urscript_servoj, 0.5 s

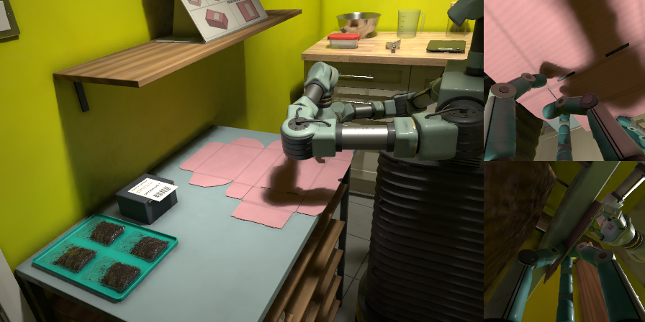R joints 39 45 -48 92 -53 66 75, 480 -89 802, 0 100 0, 0 0 100, 1, tips 0 -7 146, 8 7 144, -5 6 146. L joints 86 21 -73 111 -137 134 41, 424 53 833, 0 1 -100, 100 0 0, 48, tips 0 -22 116, 31 -19 146, -33 -19 148. Torso joints 186. Base. Camera 81 1142 1413, 45 -75 -48, -88 -47 -8
servoj([0.6834, 0.7782, -0.8327, 1.6061, -0.9277, 1.1526, 1.3065]) # right
rq_move(254) # right
set_thumb([0.000, -0.007, 0.146]) # right
set_index([0.008, 0.007, 0.144]) # right
set_middle([-0.005, 0.006, 0.146]) # right
servoj([1.5057, 0.3654, -1.2819, 1.9441, -2.3993, 2.3390, 0.7125]) # left
rq_move(168) # left
set_thumb([0.000, -0.022, 0.116]) # left
set_index([0.031, -0.019, 0.146]) # left
set_middle([-0.033, -0.019, 0.148]) # left
set_torso([0.186])
set_base([0.000, 0.000, 0.0000])

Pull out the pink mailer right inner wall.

servoj([0.6527, 0.8369, -0.8078, 1.6116, -0.9027, 1.2061, 1.2562]) # right
rq_move(226) # right
set_thumb([0.000, 0.014, 0.133]) # right
set_index([-0.011, -0.007, 0.129]) # right
set_middle([0.017, -0.012, 0.127]) # right
rq_move(169) # left
set_thumb([0.000, -0.021, 0.119]) # left
set_middle([-0.034, -0.019, 0.148]) # left
set_base([0.000, 0.000, 0.0001])
